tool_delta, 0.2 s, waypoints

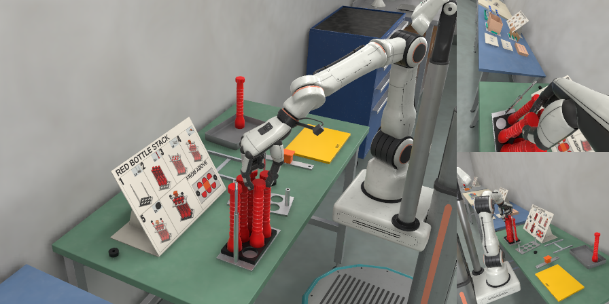R 88 808 1244, -2 100 1, -96 -2 -29, 16, tips 22 41 176, 22 93 178, 9 64 89, -14 61 79, -31 59 72. Base. Camera 1052, 0 49 87, 100 0 0

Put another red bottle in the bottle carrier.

R500500501500500500498t500499500i500500500m500500500r500500500l501500500
